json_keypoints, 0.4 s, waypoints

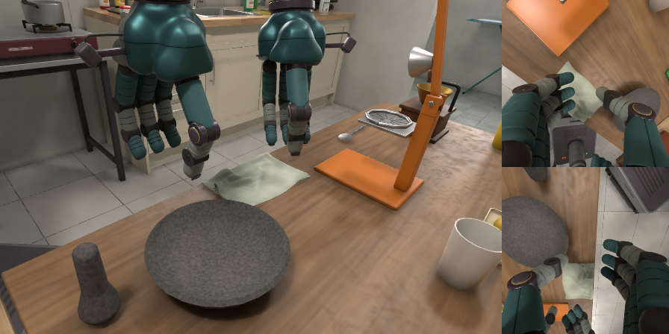R 749 -71 129, 0 1 -100, -71 70 0, 78, tips 0 -55 232, 37 52 235, 0 51 234, -37 52 235. L 970 36 119, 11 -20 -97, 3 -98 20, 49, tips 0 40 232, 37 -37 235, 0 -38 235, -37 -38 235. Camera 863 -561 399, 4 86 -52, 100 -1 7
{"right": {"points": [748.5, -72.7, 248.7, 783.9, -106.1, 128.5, 714.1, -36.8, 128.9], "thumb": [0.0, -55.3, 232.4], "index": [36.8, 51.8, 234.7], "middle": [0.0, 51.3, 234.4], "ring": [-36.8, 51.6, 234.6]}, "left": {"points": [957.1, 59.7, 235.5, 971.4, 2.4, 125.5, 969.1, 69.7, 111.7], "thumb": [0.0, 39.5, 232.0], "index": [36.8, -37.3, 234.8], "middle": [0.0, -37.5, 234.9], "ring": [-36.8, -37.7, 234.6]}}

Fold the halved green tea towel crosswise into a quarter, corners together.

{"right": {"points": [748.9, -72.8, 249.0, 783.7, -106.1, 128.7, 714.0, -37.0, 129.4], "thumb": [0.0, -54.9, 232.3], "index": [36.9, 52.1, 234.1], "middle": [0.0, 52.4, 234.2], "ring": [-36.9, 51.5, 234.3]}, "left": {"points": [930.1, 51.7, 227.5, 921.2, 6.8, 111.2, 946.9, 71.0, 105.2], "thumb": [0.0, 40.0, 232.1], "index": [36.9, -37.7, 234.9], "middle": [0.0, -37.8, 235.0], "ring": [-36.9, -38.0, 234.9]}}
